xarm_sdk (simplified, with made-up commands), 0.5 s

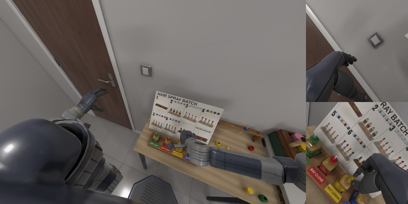R 380 -37 124, 1 -2 -100, 96 29 0, 1, tips 15 36 125, 16 58 126, 7 45 65, -10 43 57, -22 41 52. L 365 453 293, 71 1 -71, -71 -1 -71, 96, tips 15 12 123, 21 -106 124, 4 -106 125, -13 -107 122, -28 -104 102. Base. Camera 106 32 732, 62 26 -74, 39 -92 0
right.set_servo_cartesian([379.9, -37.1, 124.1, 179.9, 1.1, 106.6])
right.set_gripper_position(6)
right.move_thumb(15.3, 35.7, 125.0)
right.move_index(16.2, 57.8, 126.1)
right.move_middle(6.8, 44.9, 64.6)
right.move_ring(-9.7, 42.8, 57.0)
right.move_little(-21.7, 41.2, 52.1)
left.set_servo_cartesian([365.1, 452.6, 292.7, -134.9, 0.1, -89.4])
left.set_gripper_position(850)
left.move_thumb(15.1, 12.0, 123.1)
left.move_index(21.1, -105.7, 124.2)
left.move_middle(4.0, -106.2, 125.3)
left.move_ring(-12.5, -106.9, 121.5)
left.move_little(-28.1, -104.4, 102.2)
base.move(0.0, 0.0, 0.0)

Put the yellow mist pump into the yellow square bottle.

right.set_servo_cartesian([379.6, -36.7, 117.2, 179.8, 1.1, 106.6])
right.set_gripper_position(0)
right.move_thumb(16.7, 44.8, 122.5)
right.move_index(17.8, 48.4, 123.0)
right.move_middle(6.8, 45.0, 64.7)
right.move_ring(-9.8, 43.0, 56.8)
right.move_little(-21.4, 41.2, 52.1)
left.set_servo_cartesian([364.9, 452.6, 292.6, -134.9, 0.1, -89.4])
base.move(-0.1, -0.1, 0.0)
